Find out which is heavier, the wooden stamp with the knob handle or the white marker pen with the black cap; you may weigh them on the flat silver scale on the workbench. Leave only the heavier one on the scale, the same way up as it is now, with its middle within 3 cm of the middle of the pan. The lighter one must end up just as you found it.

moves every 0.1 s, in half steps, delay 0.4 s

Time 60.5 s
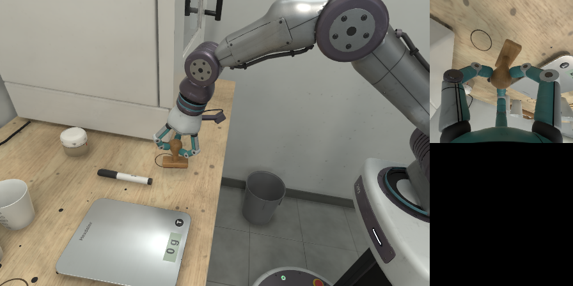C539 R486603359475597505498505400026t500479611i517510610m483510610e550523346

R453502392499478502500i494496497m505496497
R453506394499478502500i494496497m505496497
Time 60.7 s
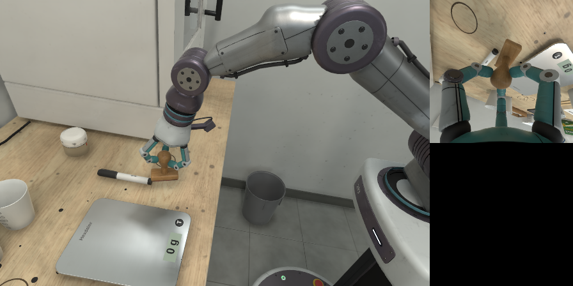C539 R481603348475597503507505400026t500480611i517510610m484509610e548526341

R463518413499482502500
R477530440499488502500
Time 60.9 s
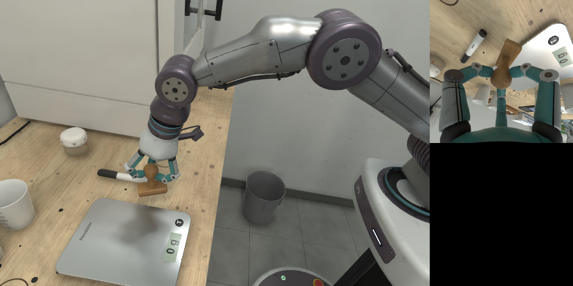C539 R476603337475597501516505401026t500480611i517510610m484509610e545531335

R489532469499494502500
R498528489t500503498i497497498m502498498
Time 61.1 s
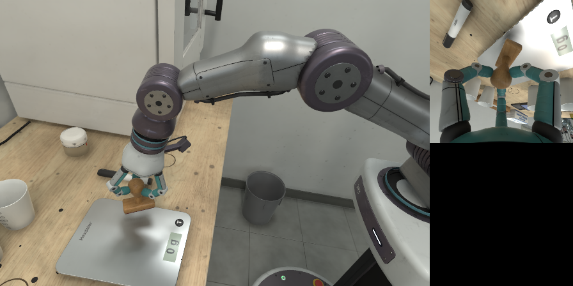C539 R471604327475597499523505403026t500480611i517510610m484509610e542538330

R501518498i497497498m502498498
Ri497497498m502497498
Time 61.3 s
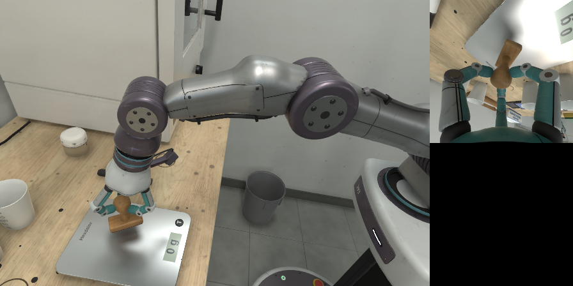C539 R468607320475597498528505404026t500480611i517510610m484509610e539546327

Ri497497498m503497499
Ri497497498m503497499
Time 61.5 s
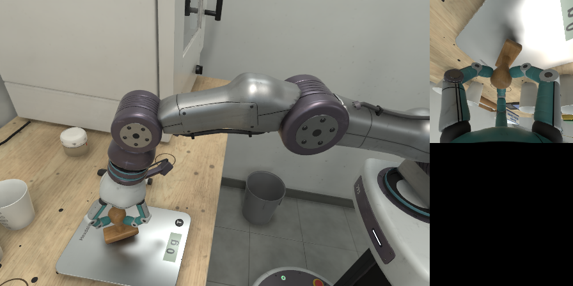C539 R467610318475597498529505404026t500480611i517510610m484509610e539549326

Ri497497498m503497499
Rt500502499i497497499m502498499
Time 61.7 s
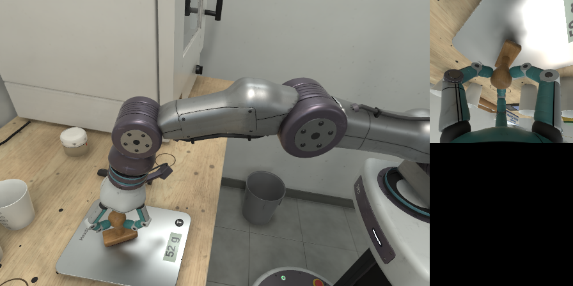C539 R467611318474597498529505404026t500480610i517510610m483510610e539549326

Rt500501500i499499500m501499500
Rt500499500i501500500m499501500
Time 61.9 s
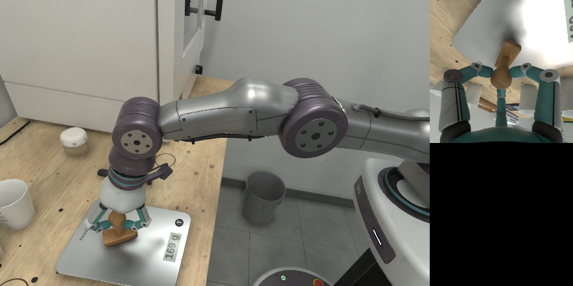C539 R467611318474597498529505404026t500480610i518510610m483510610e539549326

Rt500497500i503502500m497502500
Rt500495500i504503500m495503500
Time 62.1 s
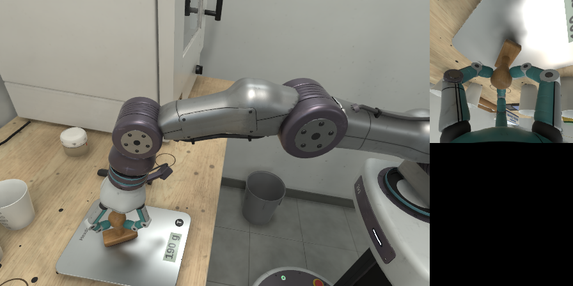C539 R467611318474597498529505404026t500480610i518510610m483510610e539549326

Rt500490500i509505500m491505500
Rt500492501i507504501m493504501
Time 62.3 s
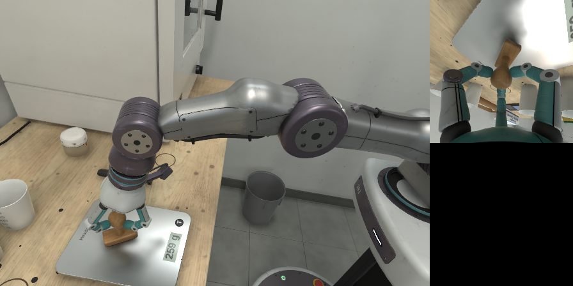C539 R467611318474597498529505404027t500479610i518510611m483510610e539549326

Rt500495501i504503500
hold
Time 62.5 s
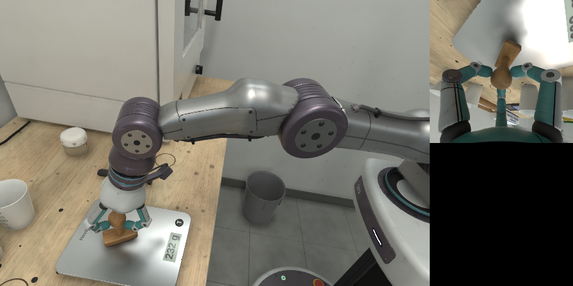C539 R467611318474597498529505404032t500477610i520512611m481511610e539549326

hold
R501484503t500497505i511506512m489507512
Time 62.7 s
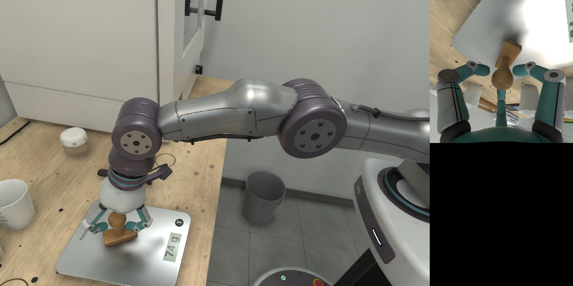C539 R467611318474597498529505404044t500471611i525514611m476514610e539549326

R501468503t500480512i520511512m480512512
R503444502t500473511i530517510m470517510
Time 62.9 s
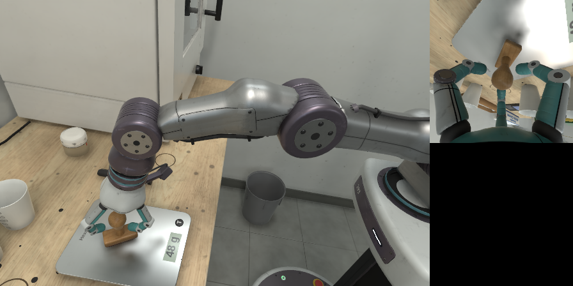C539 R467611318474597498529505404047t500469611i526515611m474515611e539549326

R510426504t500470507i524514503m476514503
R527412506t500480501
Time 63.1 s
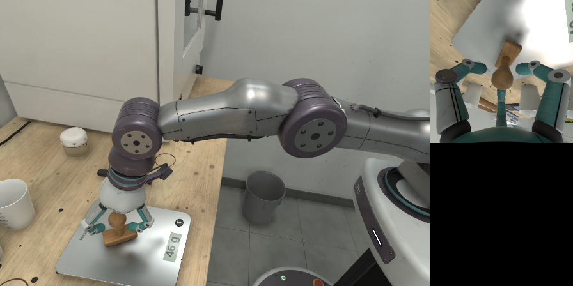C539 R467610318474597498529505404050t500468612i528516613m472516614e539549326

R548412507t500488499
R568422508
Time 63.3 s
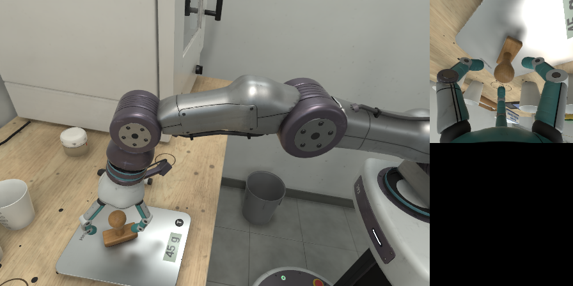C539 R467605318474597498529505404086t500453622i544525623m456525623e539548326

R576438508
R567456507t500499500
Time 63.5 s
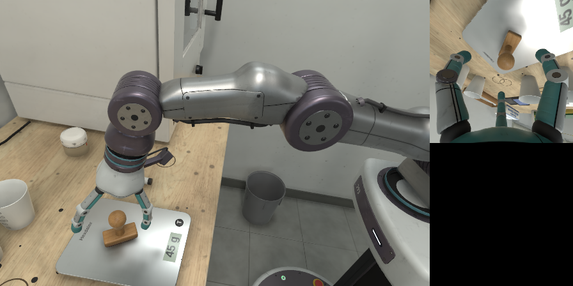C539 R468597318474597498529505404118t500437624i558533623m442533624e541541326

R548470507
R526486504
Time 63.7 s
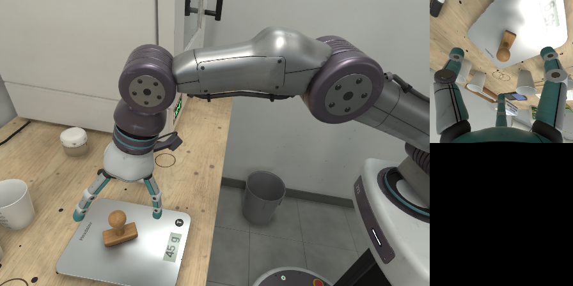C539 R475589319474596498529505404119t500433623i559534623m441534623e547528327

hold
hold
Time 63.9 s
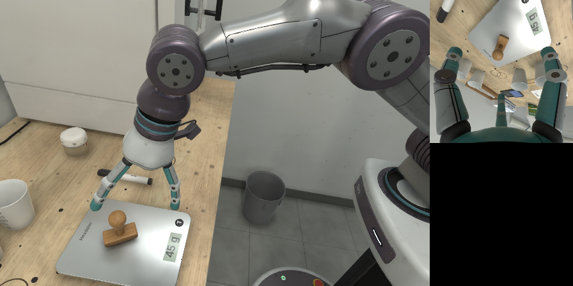C539 R482584319473596498528505404119t500432623i559534623m441534623e553518327

hold
R502498504
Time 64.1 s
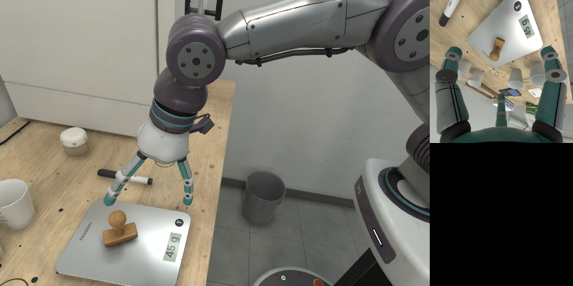C539 R485582320474596498529505404119t500431623i559534623m441534623e555515327

hold
hold
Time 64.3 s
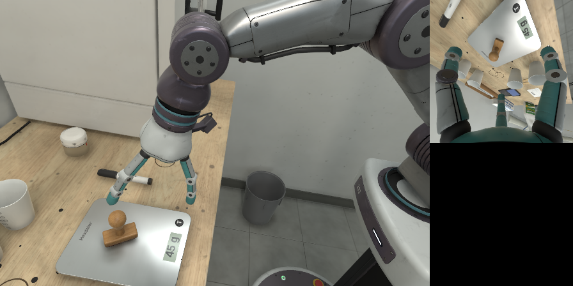C539 R485582320474597498529505404119t500431623i559534623m441534623e555515327

hold
hold
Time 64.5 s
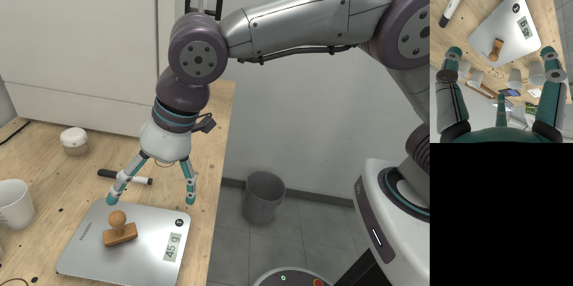C539 R485582320474597498529505404119t500431623i559534623m441534623e555515327

hold
hold
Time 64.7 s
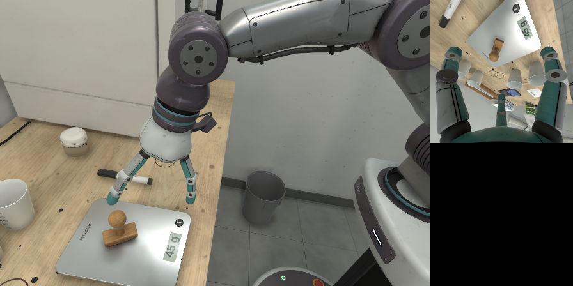C539 R485582320474597498529505404119t500431623i559534623m441534623e555515327

hold
hold
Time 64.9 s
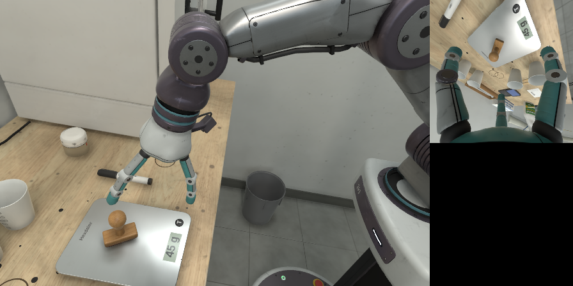C539 R485582320474597498529505404119t500431623i559534623m441534623e555515327

hold
hold
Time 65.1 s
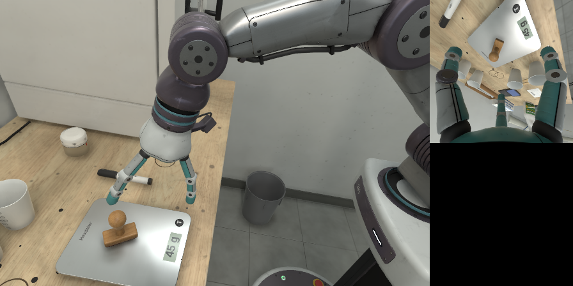C539 R485582320474597498529505404119t500431623i559534623m441534623e555515327

done
